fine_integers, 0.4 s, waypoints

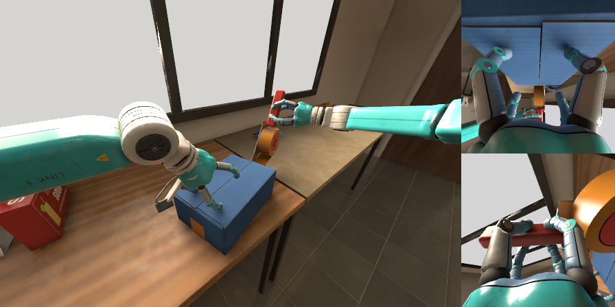R 668 -339 243, 75 66 -7, -63 69 -35, 26, tips 0 -20 122, 21 0 122, 0 20 122, -20 0 122. L 461 -69 140, 34 -46 -82, 23 88 -41, 100, tips 0 57 123, 58 0 123, 0 -56 123, -56 0 123. Base. Head -16 30. Camera 163 -25 398, 83 -24 -50, -27 -96 0
66757,-33857,24261,-8429,14110,2731,2609,0,-1974,12249,2078,0,12200,0,1975,12230,-2028,0,12195,46098,-6865,14031,2034,26624,-6403,10019,0,5725,12313,5761,0,12286,0,-5634,12334,-5625,0,12326,0,0,0,-2774,5243

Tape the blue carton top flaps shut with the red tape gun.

66672,-33705,24272,-8412,14119,2751,1193,100,620,10700,-1825,100,8804,300,-2026,8628,1758,100,9281,46043,-6727,13513,2003,26675,-6417,10087,0,5726,12413,5961,0,12386,0,-5668,12331,-5658,0,12323,-90,4,-1,-2766,5248
